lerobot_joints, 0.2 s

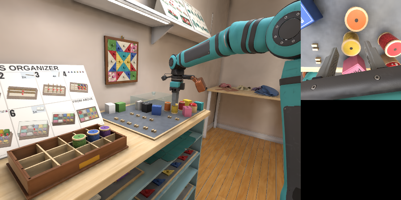R joints 53 8 94 0 78 134, 472 -540 925, 0 0 -100, -12 -99 0, 52. Camera 365 355 1136, 27 -94 -22, -96 -28 4
{"j1.pos": 52.7, "j2.pos": 8.2, "j3.pos": 93.8, "j4.pos": 0.1, "j5.pos": 77.6, "j6.pos": 133.9, "grip.pos": 47}

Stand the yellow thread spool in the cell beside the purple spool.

{"j1.pos": 52.7, "j2.pos": 8.4, "j3.pos": 95.3, "j4.pos": 0.1, "j5.pos": 76.0, "j6.pos": 133.9, "grip.pos": 47}
